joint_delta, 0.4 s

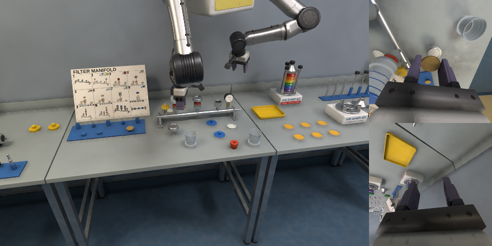R joints -57 23 -38 136 -42 -92 123, -10 -209 280, 9 -41 -91, 98 21 0, 53. L joints -42 22 -30 120 -5 -74 74, 64 171 166, 0 0 -100, -58 82 0, 38. Torso joints 682. Base. Camera -734 921 732, 61 -59 -52, -70 -71 -1

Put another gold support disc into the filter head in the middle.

R500500501499501501500500 L513406430478402457517462
